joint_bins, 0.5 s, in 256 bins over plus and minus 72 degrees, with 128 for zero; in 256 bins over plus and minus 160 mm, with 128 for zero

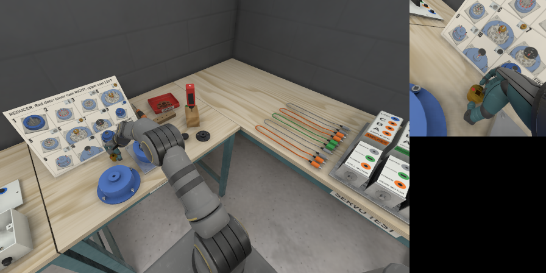R joints 6 55 8 69 34 28 -39, 658 75 16, -7 24 -97, 97 25 0, 29, tips 13 11 91, 13 68 91, 5 37 62. Torso joints 515. Base. Camera 1 105 669, 52 -47 -71, -67 -75 0

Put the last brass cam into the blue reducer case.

128 128 128 128 128 128 128 62 128 133 127 129 122 128 128 128 128 128 128 128 128
